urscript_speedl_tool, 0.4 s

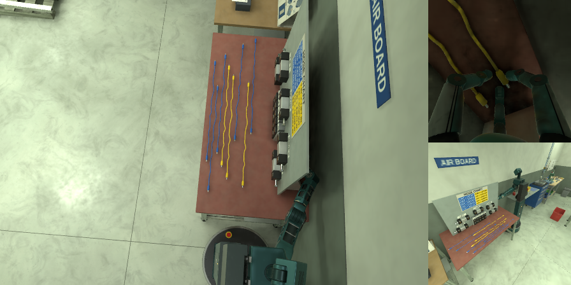R 586 2104 482, 4 99 13, 43 10 -90, 30, tips 0 -24 151, 19 11 151, -20 12 151. Base. Camera 2122, 3 95 30, 100 -3 0

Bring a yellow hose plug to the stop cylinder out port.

speedl(in_tool([0.002, 0.002, 0.002, -0.07, -0.05, 0.00]), a=5)
rq_move(232)
set_thumb([0.000, 0.003, 0.002])
set_index([-0.004, -0.001, 0.003])
set_middle([0.003, -0.003, 0.002])
set_base([0.000, 0.000, 0.000])
